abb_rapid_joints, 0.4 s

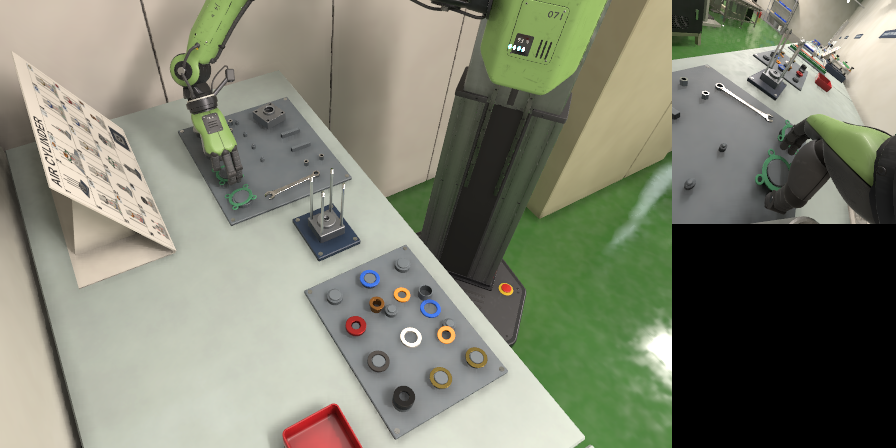R joints -60 99 69 49 55, 331 -545 29, 0 -1 -100, 63 78 -1, 65, tips 15 7 125, 24 87 125, 6 87 125, -10 40 66. Torso joints 748. Base. Camera 1052 -16 881, -60 -22 -77, -38 93 3
MoveAbsJ [-60.0,99.2,68.8,48.9,55.4], vmax, fine, tool0;
g_MoveTo 65.3;
Set_thumb [15.2,6.7,124.6];
Set_index [23.6,86.9,125.5];
Set_middle [6.3,87.1,125.3];
Set_ring [-10.0,40.3,65.9];
Set_torso [748.1];
Set_base [0.0,0.0,0.0];

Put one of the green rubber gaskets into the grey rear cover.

MoveAbsJ [-59.8,99.5,68.2,50.2,55.8], vmax, fine, tool0;
g_MoveTo 65.1;
Set_thumb [15.2,7.2,124.7];
Set_index [23.6,87.1,125.5];
Set_middle [6.3,87.4,125.4];
Set_ring [-10.0,40.3,65.4];
Set_torso [729.9];
